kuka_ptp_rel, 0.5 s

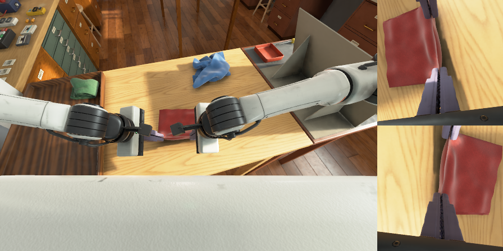R joints 82 26 -104 127 -126 74 13, 362 -17 40, 29 20 -94, 95 5 30, 2. L joints 95 50 -123 137 -132 50 11, 357 106 39, 30 -33 -89, -95 -4 -30, 3. Torso joints 355. Base. Head 0 60. Camera 137 0 507, 50 0 -87, 0 -100 0

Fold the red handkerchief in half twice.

R: PTP_REL {A1 -1.60, A2 0.15, A3 -0.49, A4 -0.78, A5 1.31, A6 -1.16, A7 -0.73}
R: GRIP(0.0)
L: PTP_REL {A1 -1.54, A2 -0.33, A3 -0.76, A4 -0.80, A5 1.26, A6 -1.21, A7 -0.52}
L: GRIP(0.0)
